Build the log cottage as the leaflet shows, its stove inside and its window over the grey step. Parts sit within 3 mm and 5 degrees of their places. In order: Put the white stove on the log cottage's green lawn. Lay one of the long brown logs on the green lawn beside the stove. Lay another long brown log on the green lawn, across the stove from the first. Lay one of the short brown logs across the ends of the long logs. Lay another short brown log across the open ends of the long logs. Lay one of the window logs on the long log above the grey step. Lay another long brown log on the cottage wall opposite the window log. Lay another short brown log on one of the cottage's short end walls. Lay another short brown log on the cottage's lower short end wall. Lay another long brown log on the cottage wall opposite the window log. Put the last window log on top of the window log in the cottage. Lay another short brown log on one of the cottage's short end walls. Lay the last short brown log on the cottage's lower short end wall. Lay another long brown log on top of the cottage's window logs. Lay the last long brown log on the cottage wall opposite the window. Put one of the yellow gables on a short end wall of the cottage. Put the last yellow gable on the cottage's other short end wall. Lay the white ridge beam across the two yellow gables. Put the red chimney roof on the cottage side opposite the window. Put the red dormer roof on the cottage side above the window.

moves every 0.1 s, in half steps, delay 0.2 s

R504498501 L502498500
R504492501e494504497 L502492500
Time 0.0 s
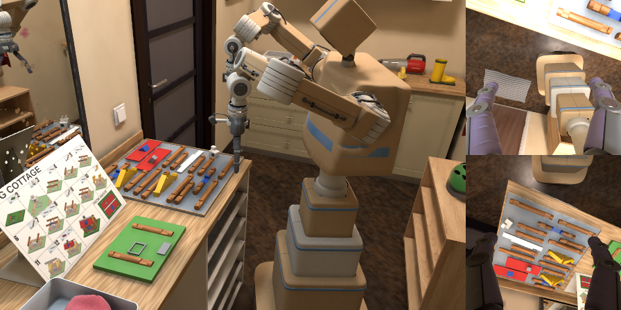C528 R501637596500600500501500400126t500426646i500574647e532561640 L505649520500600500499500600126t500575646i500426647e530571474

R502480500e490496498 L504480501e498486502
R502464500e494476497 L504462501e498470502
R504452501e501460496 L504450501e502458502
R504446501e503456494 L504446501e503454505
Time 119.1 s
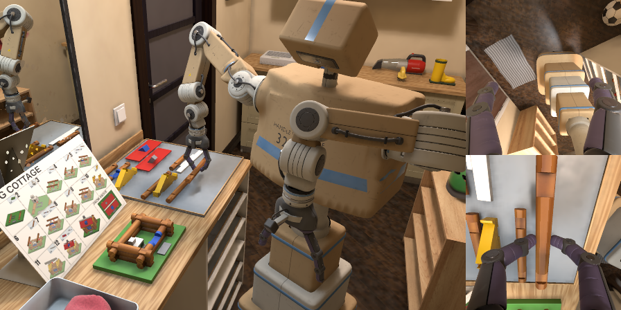C528 R467692573501600500595499469016t500483645i500516646e474575603 L533645406500600500427500568126t500575646i500426647e584568391

R417490403500498502500
R420488399
R435490412
R459492437
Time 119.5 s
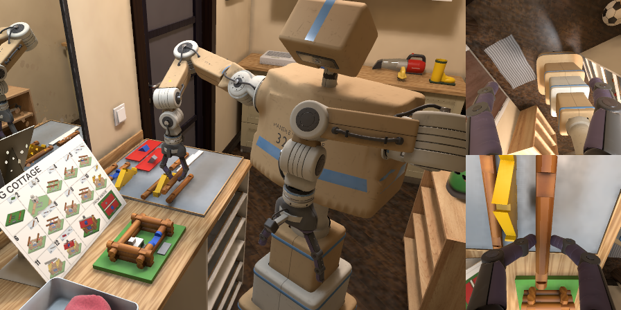C528 R448690552501600500595499470016t500483645i500516646e460592596 L533645406500600500427500568126t500575646i500426647e584568391

R475494459e473532460
R480494466e475504463
R479492463e475494461
R479492463e477494461
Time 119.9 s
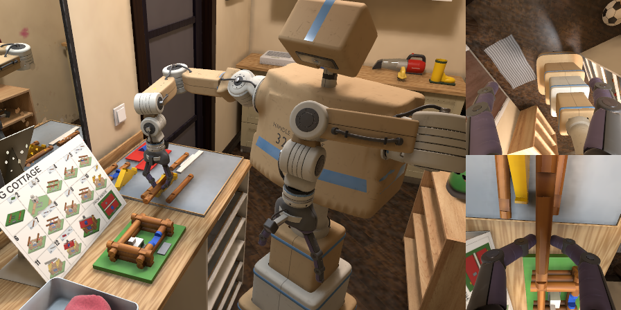C528 R437689537501600500595499470016t500483645i500516646e451606585 L533645406500600500427500568126t500575646i500426647e584568391

R472492446e470500441
R462488413500498500500e462496411
R463484387e462484389
R471482376e468470372
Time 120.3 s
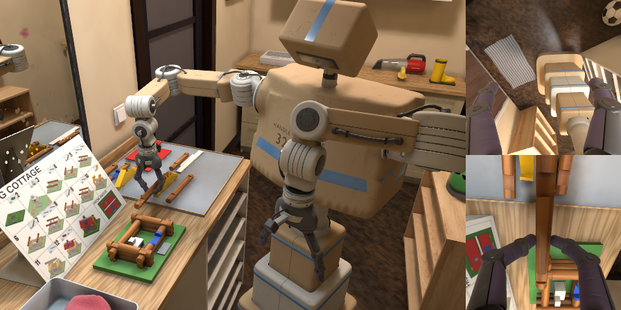C528 R432688528501600500595499470016t500483645i500516646e446606576 L533645406500600500427500568126t500575646i500426647e584568391

R481488376e484464373
R487496375498500502500e493462368
R491506400e505476389
R494516438
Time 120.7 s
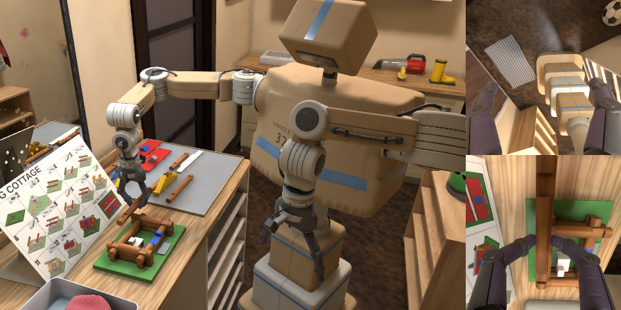C528 R425686502502600500596498471016t500483645i500516646e439600549 L533645405500600500427500568126t500575646i500426647e584568391

R499518471
R504510491
hold
hold
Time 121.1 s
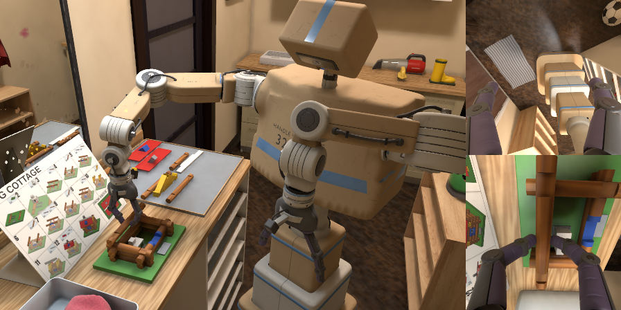C528 R423689486502600500596498471016t500483645i500516646e440598532 L533645405500600500427500568126t500575646i500426647e584568392

hold
R504496501500498500500
R504498501
R504502501
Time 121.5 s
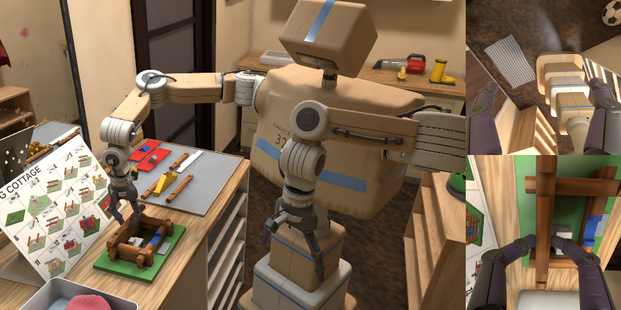C528 R423690486501600499596498471016t500483645i500516646e440598532 L533645406500600500427500568126t500575646i500426647e584568392

R504508503
R504510503
R504510501
R504510501
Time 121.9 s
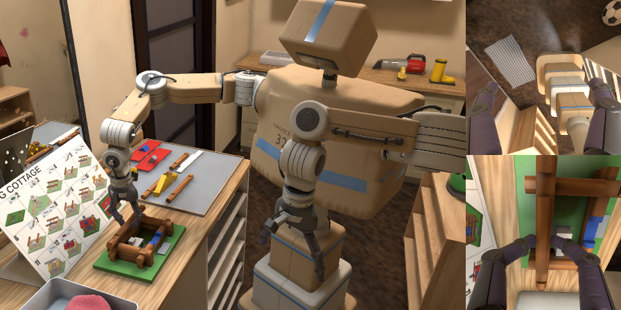C528 R423691486502600499596498472016t500483645i500516646e440599532 L533645406500600500427500568126t500575646i500426647e584568392

R504510501
hold
R502500500
hold
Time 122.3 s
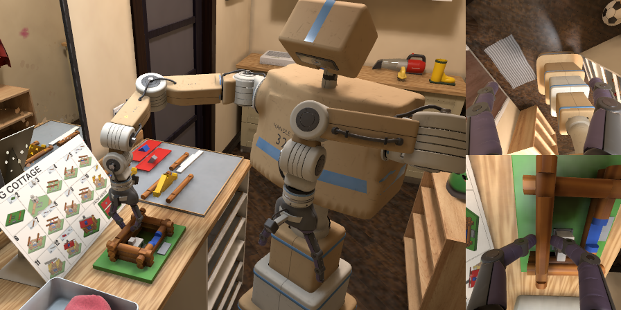C528 R423694486502600499596498472016t500483645i500516646e440601532 L533645406500600500427500568126t500575646i500426647e584568392

hold
Rt500510496i500486495
Rt500503499i500495499
Rt500499500i500501500
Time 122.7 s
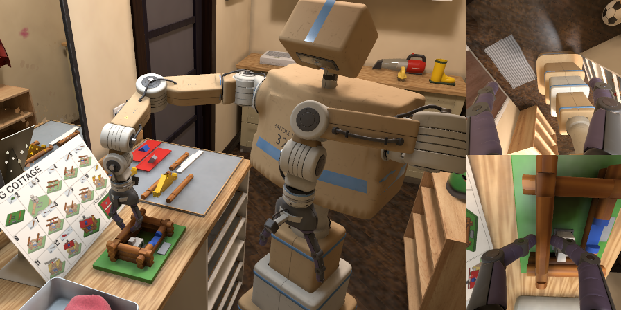C528 R423695486502600499596498472016t500483645i500516646e440601532 L533645406500600500427500568126t500575646i500426647e584568392

Rt500497500i500503500
hold
hold
R504494501
R504490501t500499500i500501500
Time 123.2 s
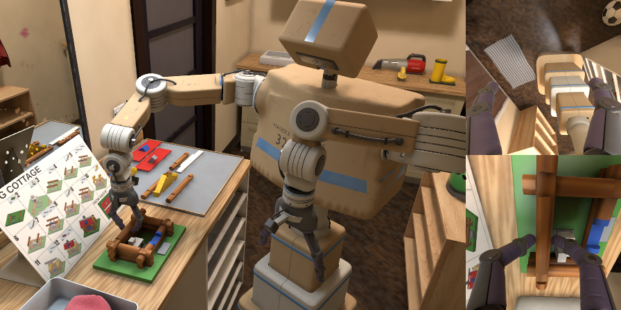C528 R423695486502600499596498472022t500480645i500519646e440601532 L533645406500600500427500568126t500575646i500426647e584568392

R504484501i500502500
R504474501t500498501
R503464507500504500500
R495456528500520500500
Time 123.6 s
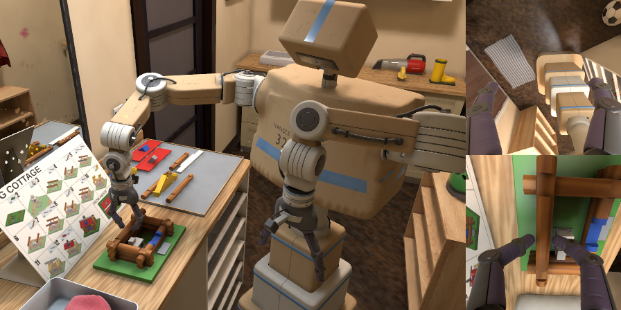C528 R423693486502600499596498472024t500479645i500520646e440600532 L533645406500600500427500568126t500575646i500426647e584568392

R486454552502540500500e496472540
R481466568502552502500e499476549
R482482574502558502500e500480551
R481492576502560502500e502488553
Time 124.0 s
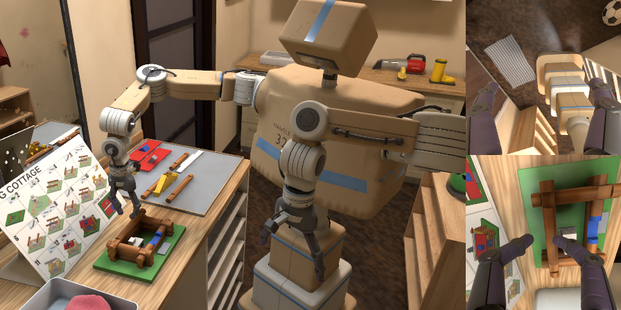C528 R420684494501600499588499453027t500478646i500521646e440595539 L533645406500600500427500568126t500575646i500426647e584568392

R480494574502558502500
R480496574501560504500
R479496575501560504500
R481498576501560504500
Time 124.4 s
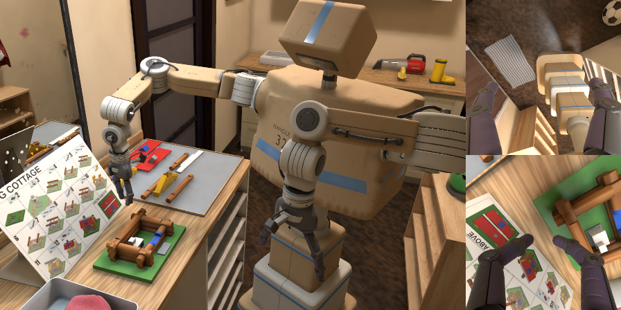C528 R415683510499600500559501419027t500478646i500521646e440593552 L533645406500600500427500568126t500575646i500426647e584568392

R480498574499558504500
R479498575499560504500
R480498574499558504500
R481498576499560504500
